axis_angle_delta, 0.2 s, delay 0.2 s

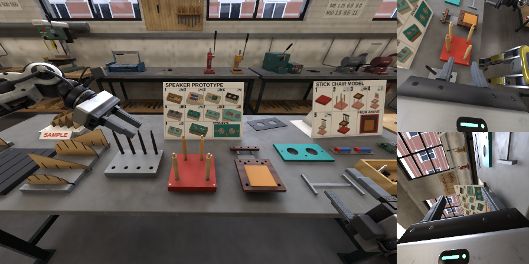R 331 -373 974, 100 0 0, 0 0 -100, 84. L 449 188 1073, 1 -76 -64, -100 -1 -1, 40. Base. Head 0 35. Camera 128 0 1285, 82 0 -57, 0 -100 0

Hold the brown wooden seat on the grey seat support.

right position: -0.7 3.6 -3.1; rotation: -0.94 0.31 -0.11 0.1; gripper: 3.8
left position: 0.0 0.0 0.0
base: 0.0 0.0 0.0
